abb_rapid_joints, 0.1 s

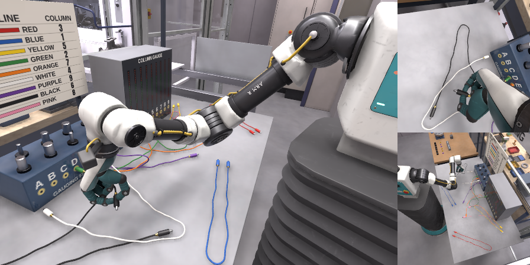R joints 15 36 100 32 -110 47, 404 -411 101, -38 33 -86, 62 -60 -51, 2, tips 18 34 106, 18 57 108, 7 45 63, -10 43 56, -22 42 51. Torso joints 430. Base. Camera 583 -34 515, -67 -56 -48, -67 74 8
MoveAbsJ [15.2,35.7,100.3,31.5,-109.6,47.3], vmax, fine, tool0;
g_MoveTo 1.8;
Set_thumb [17.7,34.2,106.1];
Set_index [18.5,56.8,107.7];
Set_middle [6.6,45.0,63.0];
Set_ring [-9.8,43.0,55.7];
Set_little [-21.7,41.8,50.9];
Set_torso [429.8];
Set_base [0.0,0.0,0.0];

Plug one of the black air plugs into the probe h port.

MoveAbsJ [16.0,33.8,100.3,25.8,-110.6,55.1], vmax, fine, tool0;
g_MoveTo 0.0;
Set_thumb [17.7,39.2,103.8];
Set_index [19.2,51.2,104.8];
Set_middle [6.6,44.4,62.9];
Set_ring [-9.9,43.3,55.6];
Set_little [-21.4,41.8,50.9];
Set_base [0.0,0.1,0.0];
